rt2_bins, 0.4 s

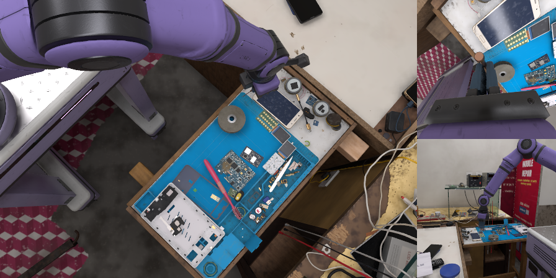R 636 458 112, 4 6 -100, 92 -39 2, 5. Camera 737 156 933, -12 13 -98, 73 68 1

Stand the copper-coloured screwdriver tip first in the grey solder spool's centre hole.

0 129 77 131 205 98 99 255
